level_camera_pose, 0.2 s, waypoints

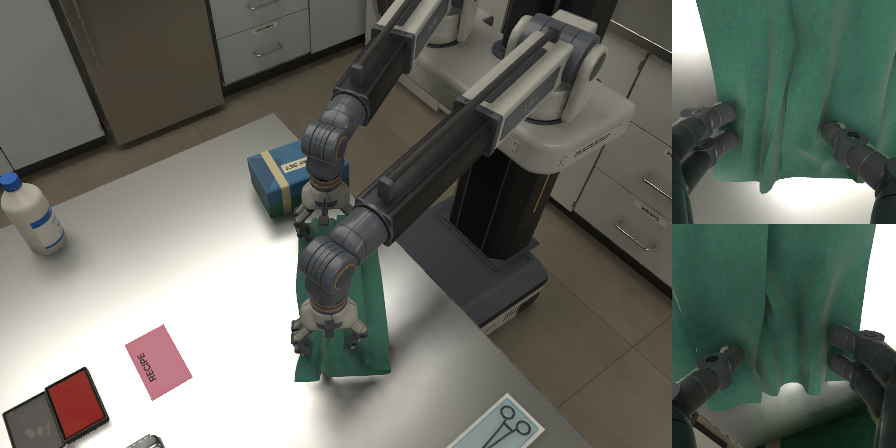R -23 913 736, 0 100 0, -100 0 -2, 62, tips 0 -39 145, 12 41 146, -12 41 147. L -14 913 478, 0 100 0, 100 0 3, 62, tips 0 37 145, 12 -43 147, -12 -42 146. Camera 1810, 0 77 64, 100 0 0
R494728434500600500400500498062t500500500i500500500m500500500 L496728369500600500600500503062t500500500i500500500m500500500

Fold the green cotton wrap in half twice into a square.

R494729434500600500400500498060t500501500i500498500m500498500 L496729369501600501600499503059t500499500i500502500m500502500
